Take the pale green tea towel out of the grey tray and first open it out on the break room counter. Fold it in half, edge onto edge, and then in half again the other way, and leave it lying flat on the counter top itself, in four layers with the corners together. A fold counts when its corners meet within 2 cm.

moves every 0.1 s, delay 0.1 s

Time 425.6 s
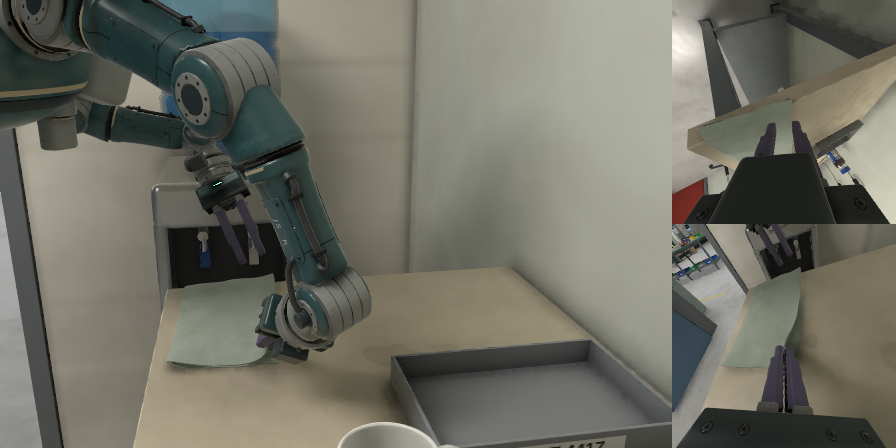C518 R477600432464557574591539514002e474517398 L466594498542575449590459514023e388534519

L496487505500500499500
L494486505500500499503
L492485505500500498500
L492484504
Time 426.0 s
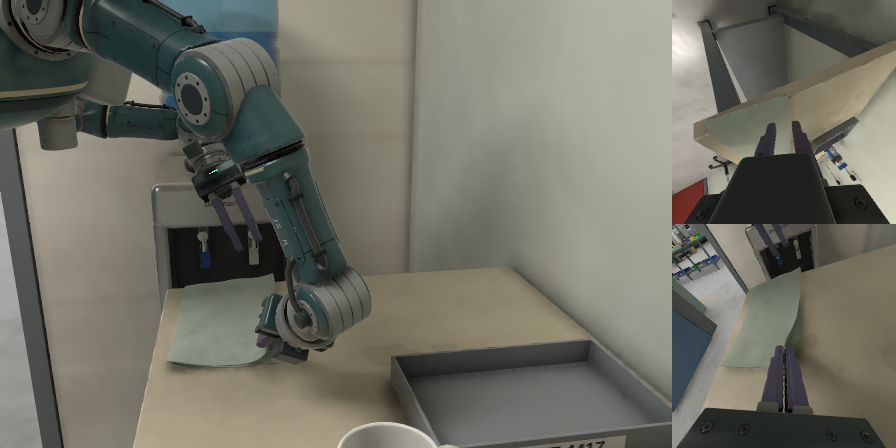C518 R477600432464557574591539514002e474517398 L463589500544574449589457514023e383535523

L494489502
hold
hold
hold
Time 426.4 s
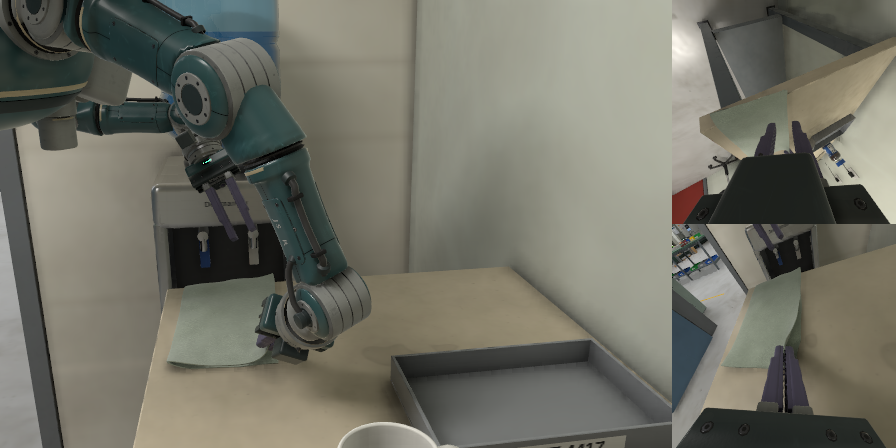C518 R477600432464557574591539514002e474517398 L462586501544574449589456514026e380535525

hold
hold
hold
R500500500500500500514
R500500500500500500508
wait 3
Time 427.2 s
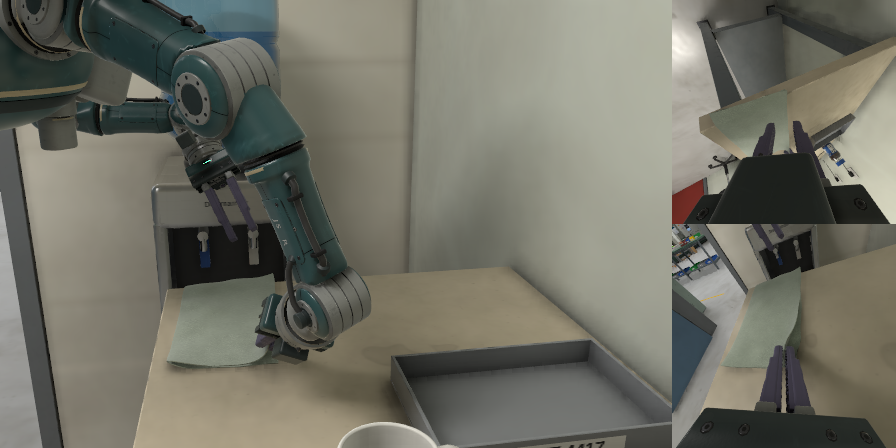C518 R477600432464557574591539514010e474517398 L462586501544574449589456514026e380535525

hold
R500500500500500500506
hold
hold
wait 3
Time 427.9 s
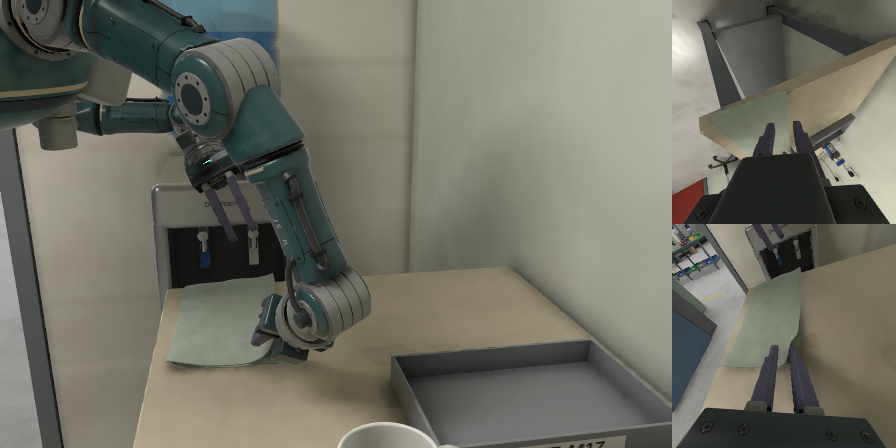C518 R477600432464557574591539514016e474517398 L462586501544574449589456514026e380535525

R500499499500500500504
R501498498
R502497496
R503497495
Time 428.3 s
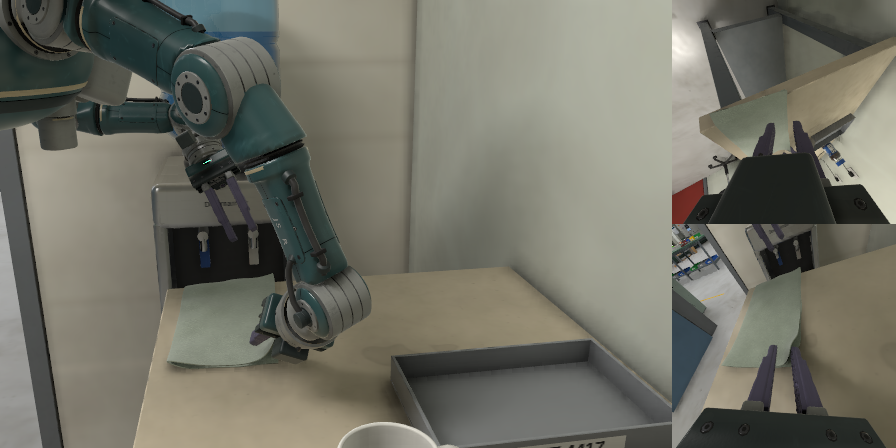C518 R477599432464557574591539514020e474516398 L462586501544574449589456514026e380535525

R503496494500500500505
R503494493
R504492490
R505490489
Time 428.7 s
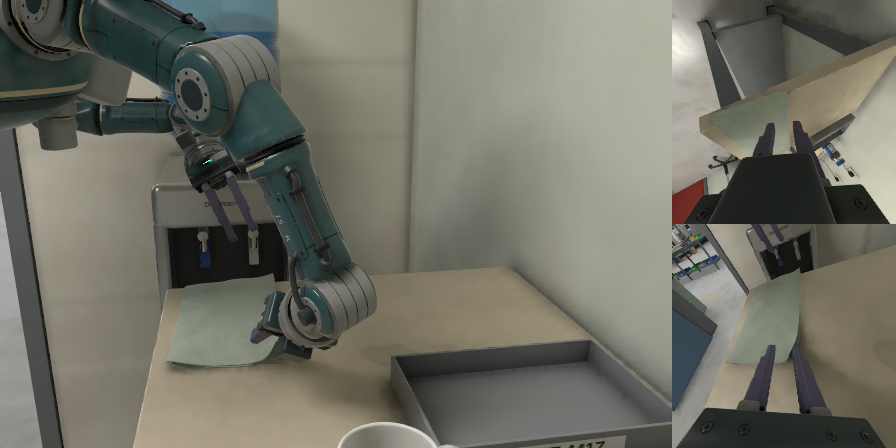C518 R479597429464557574591539514025e474515397 L462586501544574449589456514026e380535525

R504491491
R502495495
R500498498500500501504
hold
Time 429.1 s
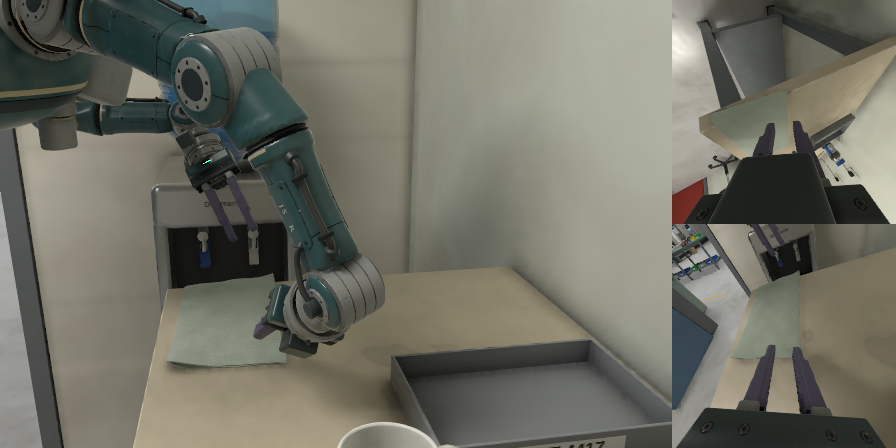C518 R480594426464557574591539514025e475514397 L462586501544574449589456514026e380535525

hold
R500501500500500500497
hold
hold
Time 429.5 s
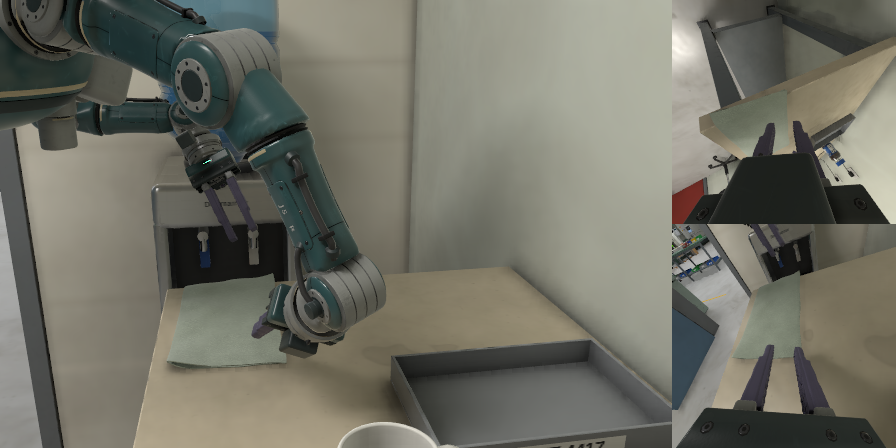C518 R480594426464556574591540514029e475515397 L462586501544574449589456514026e380535525

hold
R500497500 L500498500
R500491500e501490501 L500491500e500490501
R500482500e501482501 L500482501e500481501
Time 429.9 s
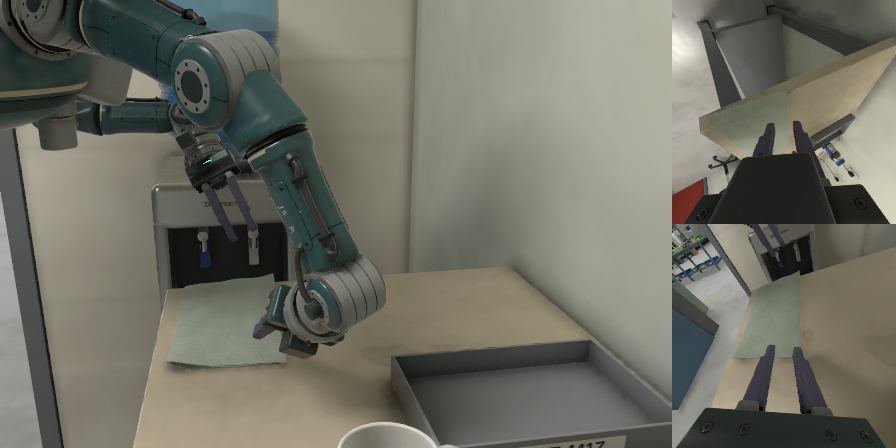C518 R480594426464557574591540514026e475513397 L462585500544574449589456514026e380534526

R500475501e501475501 L500475501e500475501
R500472500e501471500 L500472500e500475501
R500473500e501472500 L500473500e500476501
R500476500e500476500 L500476500e500476500
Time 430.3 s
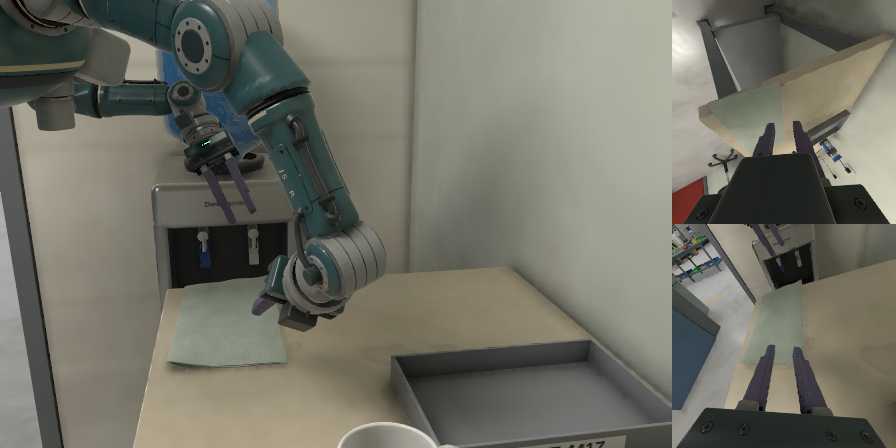C518 R480584426464557574591540514026e475502397 L462575501544574449589456514026e380524526

R500483501e498485501 L500483500e501478498
hold
hold
hold
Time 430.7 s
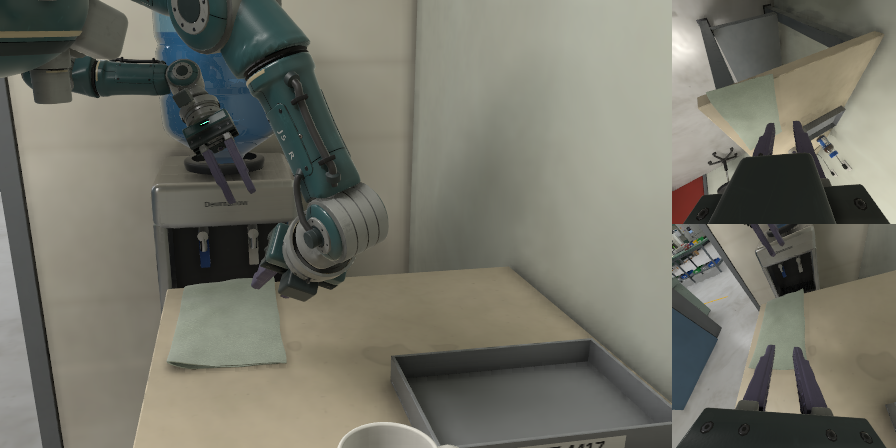C518 R480578426464556574591540514026e475498398 L462570501544574449589456514026e381519525

hold
hold
R500500500500500500503 L500500500500500500505
R498500503498502500500 L497501500501500499500
R497500507496505501506 L495503499501500498504
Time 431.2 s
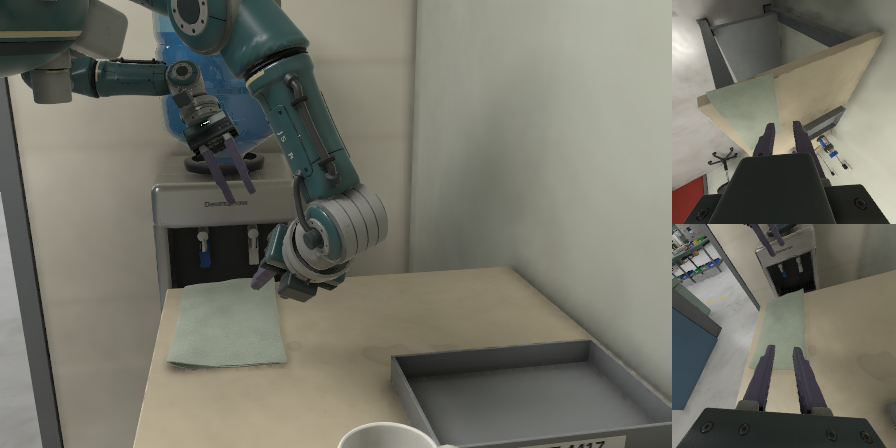C518 R480578426464557574591540514026e475497397 L462570501544574449589456514026e380519526

R495501510494507501500 L492505498501499498500
R495501512493509501510 L491505498501499498500
R493501513493510502500 L490505498502499498500
R493501514492510502504 L489505498502500497504
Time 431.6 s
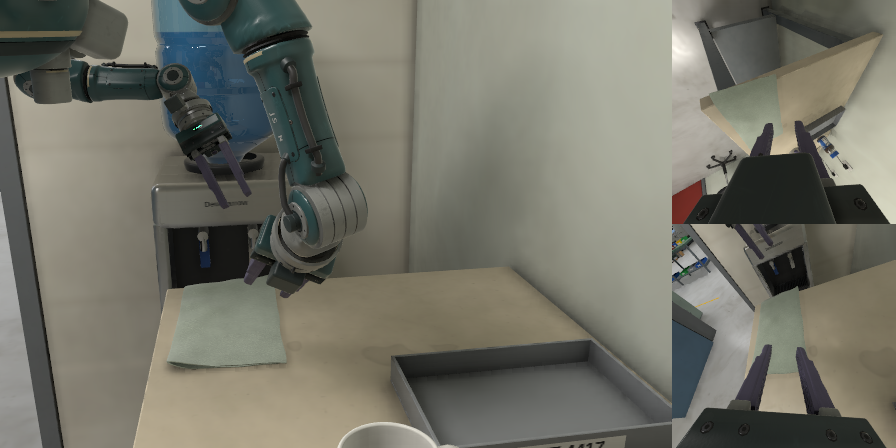C518 R478579430471562573591542501036e477489397 L459571500547573451587453514030e375522527

R493501515492510502500 L488506497502500497500
R493501515491511502504 L488507497501499497507
R492502515491512503500 L488507496501499497500
R490502515490512503505 L487507496502499496510
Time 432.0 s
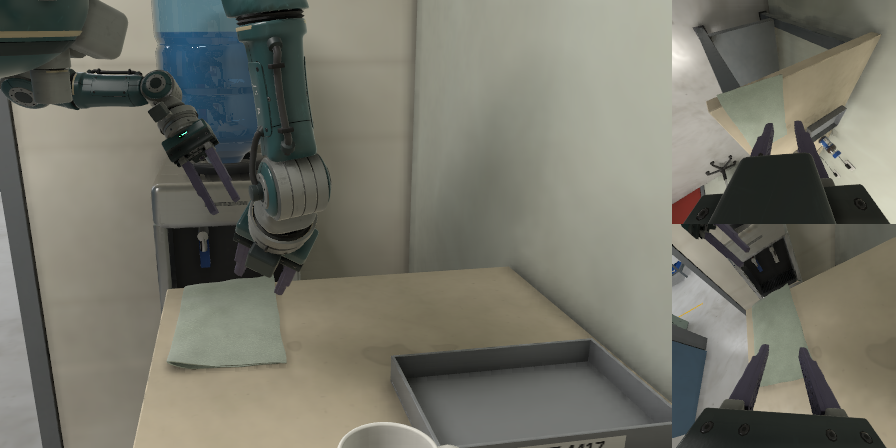C518 R475579436479570568588543483044e478482398 L454574499551572453585449514034e368525527

R490502515490513502500 L486508496502499496500
R489502515490513502505 L486508497502499497503
R489502514489514502500 L485508497502499497500
R489502513489514503504 L485508497502499496503
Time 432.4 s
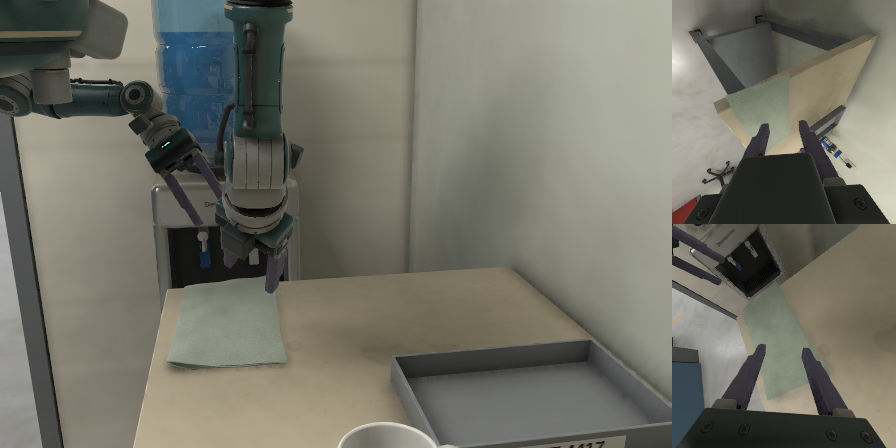C518 R471580443489578561582542461054e478478399 L449577498555571456582445513043e360528527

R489502510491512502500 L487507497501499497500
R490502508493509502500 L491505498501499497500
R491502507494507502500 L493504498
R491502507494507502504 L492505498501500498503
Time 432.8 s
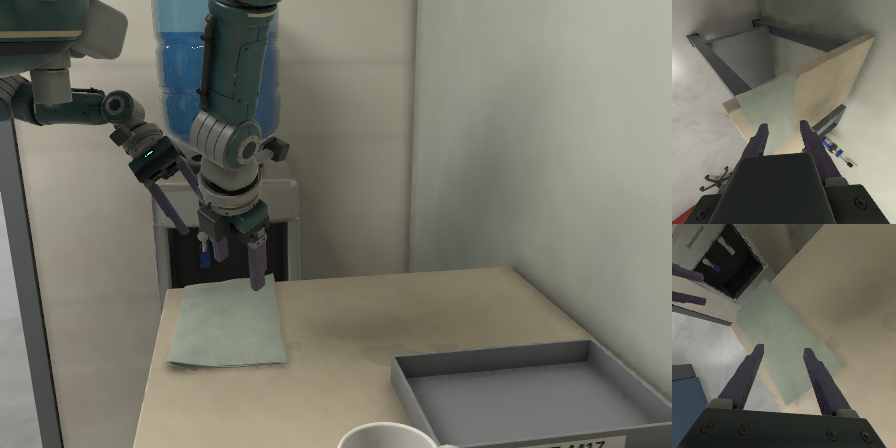C518 R467581447495585552573539444058e478478398 L444580497559569458580441513046e353530526

R491504508493509502500 L490505498502500498500
R490505508492510502500 L489506498502499497500
R488507508491512502503 L488506497502499497503
R487509508490513502500 L486507497502499496500
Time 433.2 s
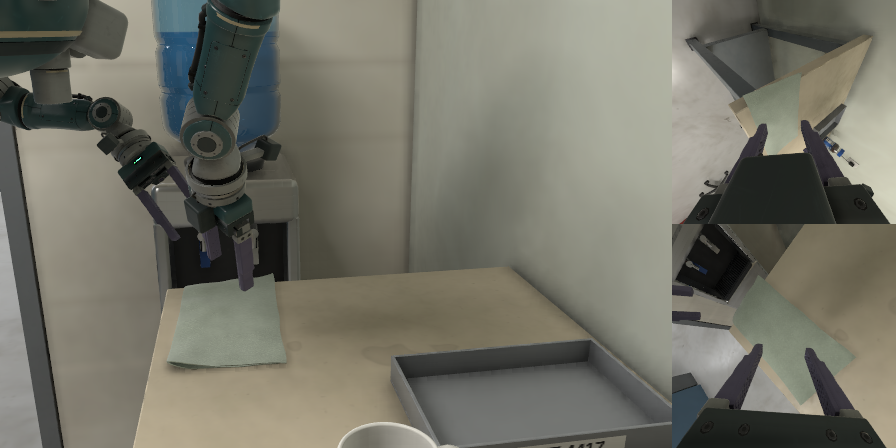C518 R463582450498590545564535432065e479482400 L440582496561568460577438513052e348531525

R485511508489513503503 L485508497502499496503
R485512508488513503500 L485508497502499496500
R485513508489513503503 L486508497502499497503
R485514509489513503500e486544500 L486507497502499497500
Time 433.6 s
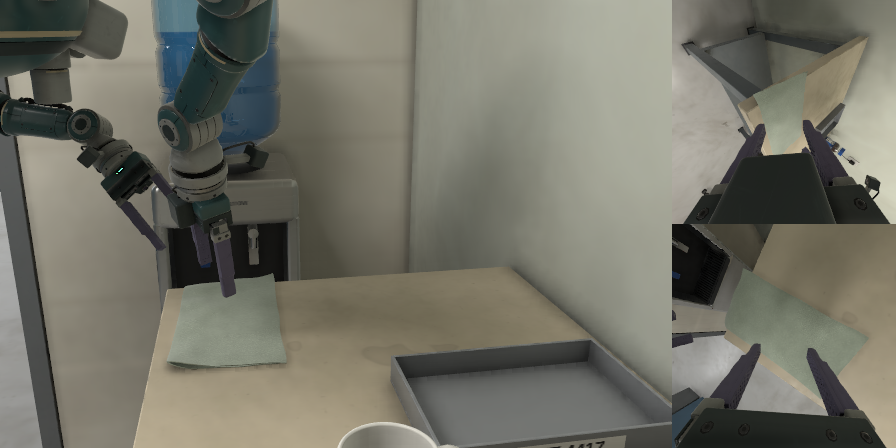C518 R457587453502595530549526417071e477495399 L434585495565566463574434512058e340532523

R486514508490513503503e484545503 L486508497502499497500
R486514508490512503500e484542508 L487508497502499496500
R487513508491511502500 L488507497502499496505
R487512508491511502500 L489506497501499497500
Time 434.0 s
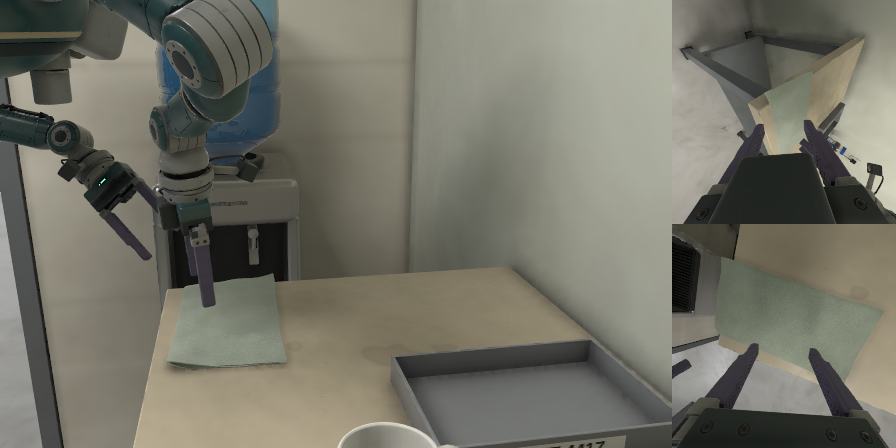C518 R452592457502599517533515407074e470512402 L429588493569564466570430511062e334532521

R487512506492510502505 L489506497501499498500
R489511506492509501500 L489505497501499498500
R490511505493508501500 L490504498502499497503
R491510505494508501500 L492504498
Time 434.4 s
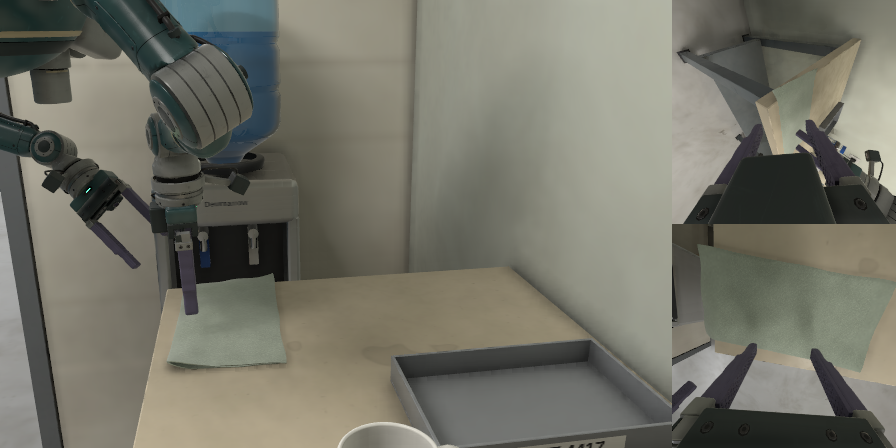C518 R447597460501600505520505402079e465523408 L424590492572562468568427511066e330532519

R494507503496506501500 L494503499501500499500
hold
hold
R500500500
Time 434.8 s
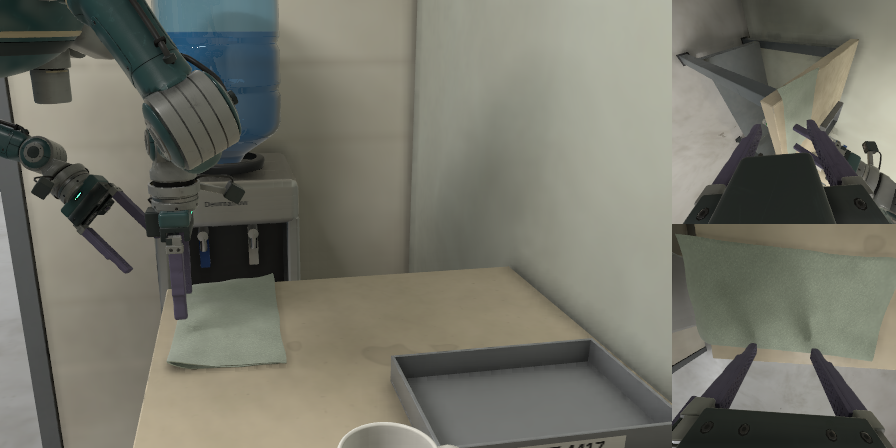C518 R445599461500600500513500401079e463526410 L422591492573561469566426510066e328532519

hold
R500501500
R501505500
R502508501
R502510501
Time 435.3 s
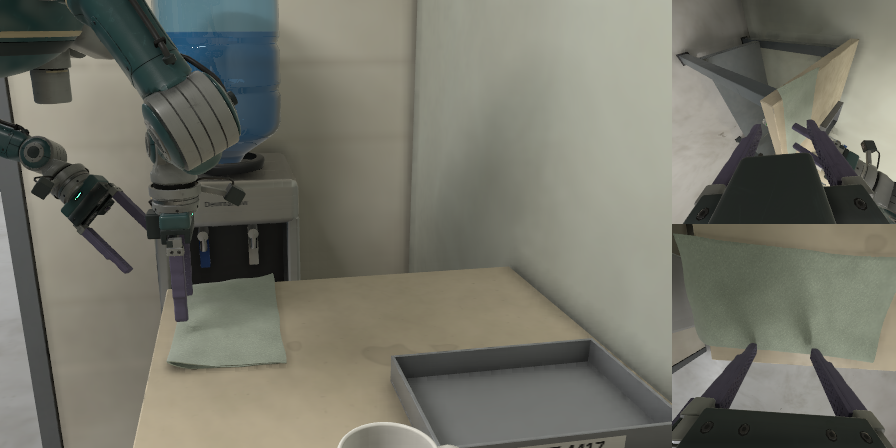C518 R445601461500600500513500401079e463526410 L422591492573561469567426510066e329532519

R501509500
R500507500
R500505500
R500504500
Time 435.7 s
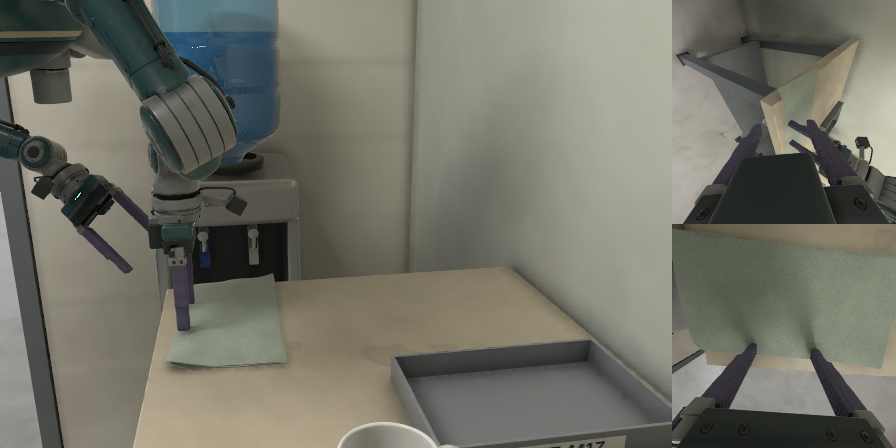C518 R445604461500600500514500401079e462527411 L422591492573561469567426510066e329532519

R500503500
hold
hold
hold
R502501496500499500500
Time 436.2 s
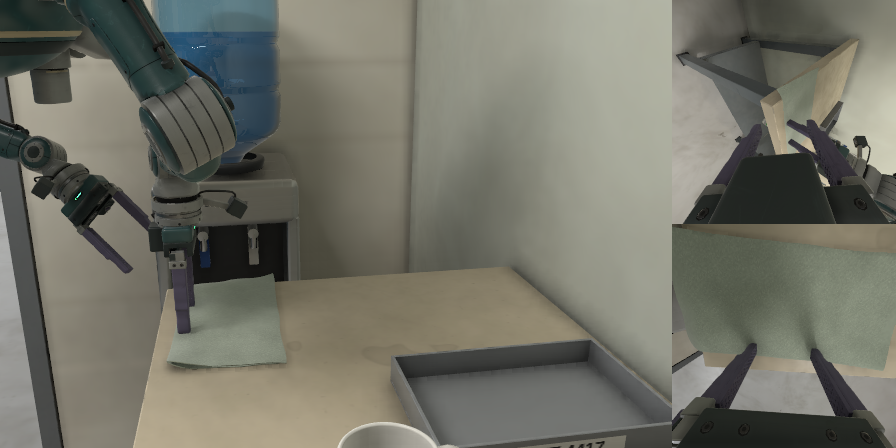C518 R445605461500600500514500401079e462527411 L422591492573561469567426510066e329532519

R503500493500497500500
R505500489500495500500
R506501488500493500500
R507501488500492500500
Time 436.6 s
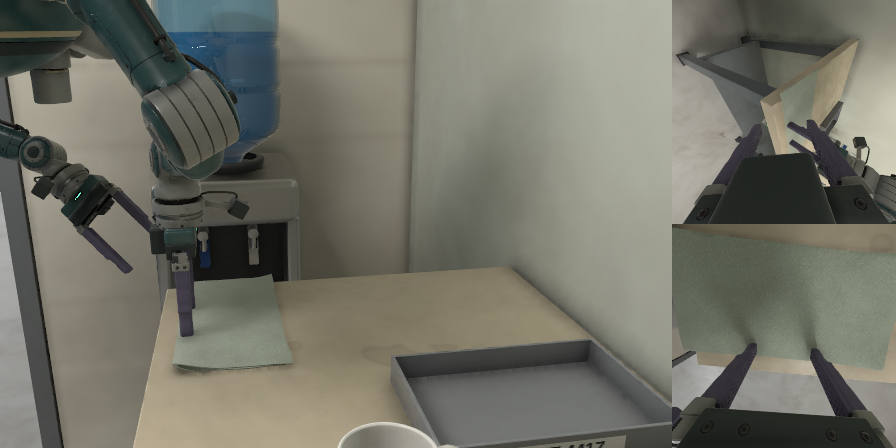C518 R447605457500600501520501402079e464524408 L422591492573561469567426510066e329532519

R508500488500491500500
R509501488500491500500
R509501489500490500500
R510501490500489500500
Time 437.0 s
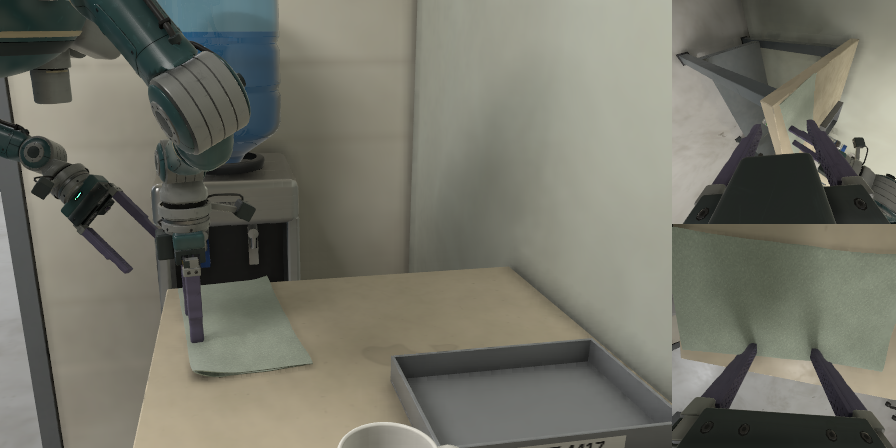C518 R450605453500600501532500405079e467520406 L422591492573561469566426510066e329532519

R511501490500488500500
R512501491500488500500
R512501492500489500500
R510501494500490500500
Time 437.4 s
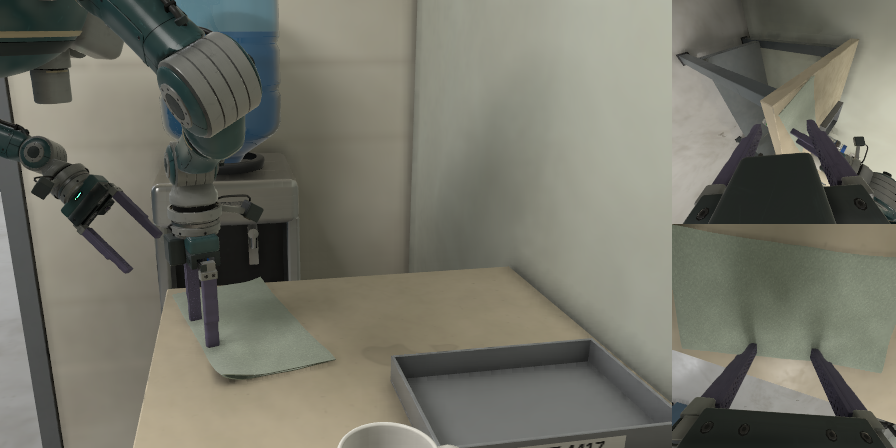C518 R455605449500600501547500412079e470515404 L422591492573561469566426510066e329532519

R509501495500491500500
R506501498500494500500
R503501499
hold
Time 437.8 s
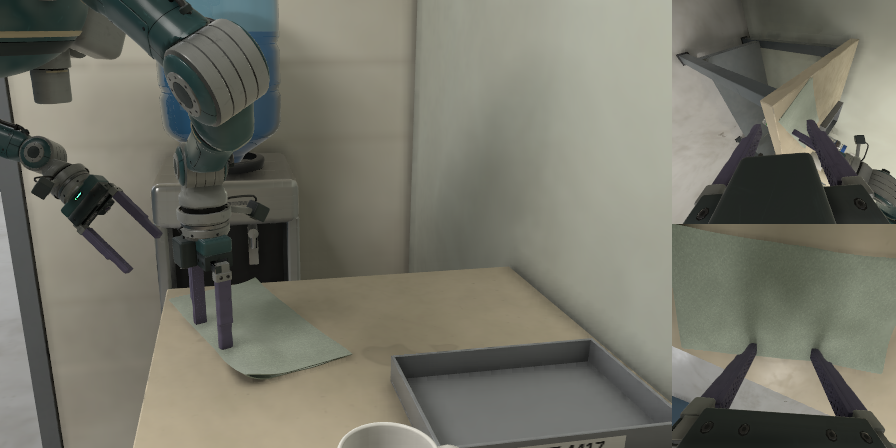C518 R457605448500600500554500416079e471514404 L422591492573561469567426510066e329532519

hold
R504501499500496500500
R508501498500492500500
R511501498500489500500
R511501498500488500500
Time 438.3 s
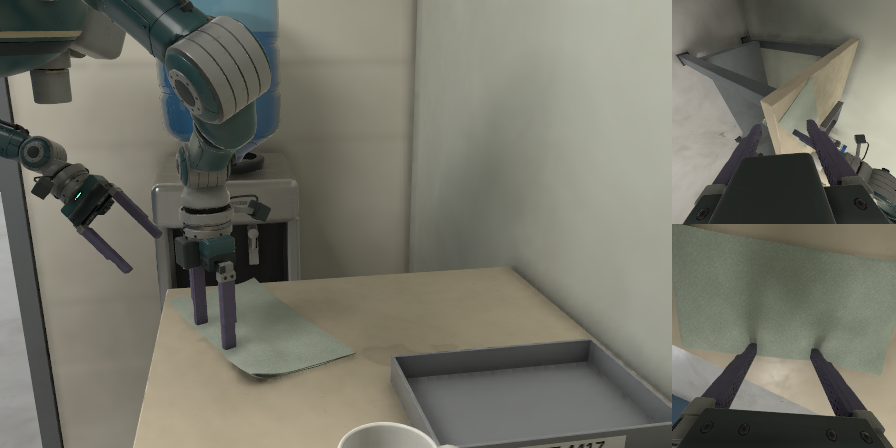C518 R459605447500600500560500420079e472512404 L422591492573561469567426510066e329532519

R511501499500487500500
R512501499500486500500
R511501499500486500500
R511501500500486500500
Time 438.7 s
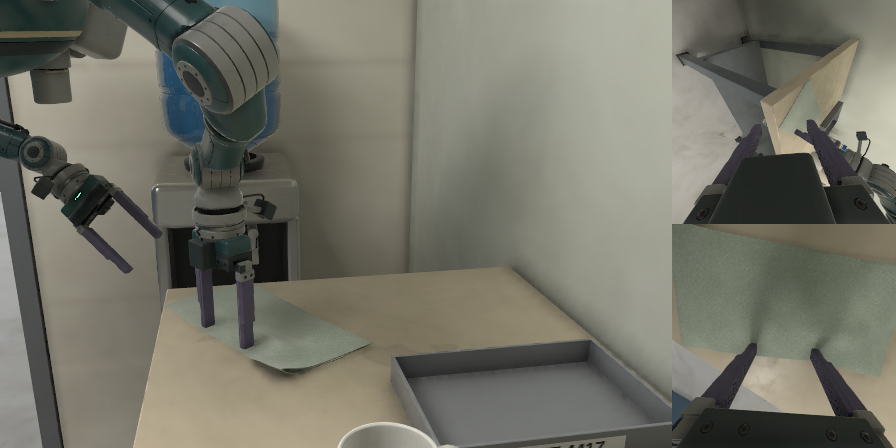C518 R463605447500600500574500432079e474510405 L422591492573561469566426510066e329532519

R510501500500485500500
R510501502500485500500
R509501503500485500500
R509501504500485500500
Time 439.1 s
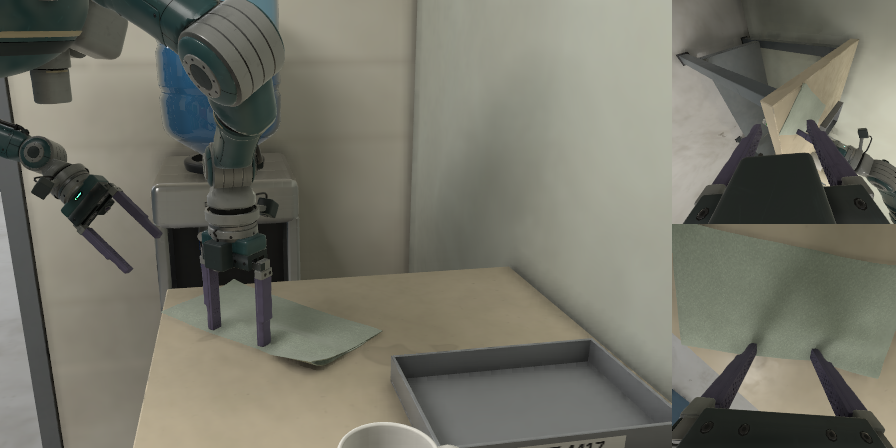C518 R467605447500600500586500448079e475509406 L422591492573561469567426510066e329532519

R508502506500485500500
R508502507500485500500
R507501508500485500500
R506501508500486500500
